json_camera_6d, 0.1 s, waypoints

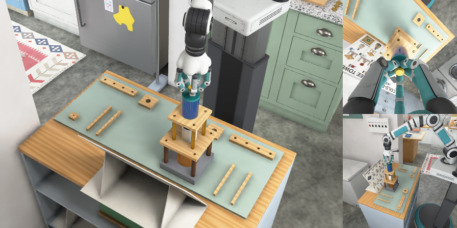R 64 -83 1407, -4 70 72, 64 57 -52, 15, tips 0 -14 146, 13 -4 146, 9 12 146, -11 14 146, -16 -5 146. Base. Camera 1333, 2 -70 -71
{"arm": {"position": [0.064, -0.083, 1.407], "rotation": [0.768, -0.438, 0.468, 0.639, 0.570, -0.516], "gripper": 0.015, "thumb": [0.000, -0.014, 0.146], "index": [0.013, -0.004, 0.146], "middle": [0.009, 0.012, 0.146], "ring": [-0.011, 0.014, 0.146], "little": [-0.016, -0.005, 0.146]}, "base": [0.000, 0.000, 0.000]}

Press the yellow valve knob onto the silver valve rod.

{"arm": {"position": [0.064, -0.081, 1.409], "rotation": [0.768, -0.442, 0.465, 0.640, 0.569, -0.517], "gripper": 0.001, "thumb": [-0.001, -0.001, 0.138], "index": [-0.005, 0.001, 0.135], "middle": [-0.003, -0.003, 0.135], "ring": [0.002, -0.004, 0.133], "little": [0.003, 0.002, 0.134]}, "base": [0.000, 0.000, 0.000]}
